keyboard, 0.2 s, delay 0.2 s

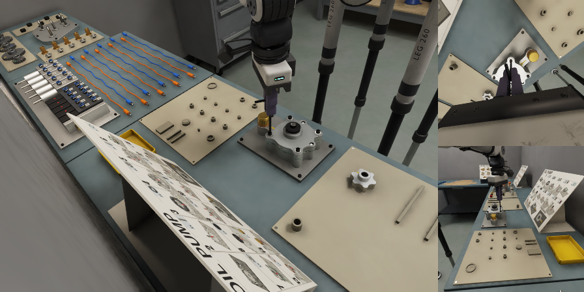R 63 394 493, 0 100 0, -16 0 99, 4. Base. Camera 527, -9 71 70, 99 13 0

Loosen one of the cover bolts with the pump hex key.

> f3 x4
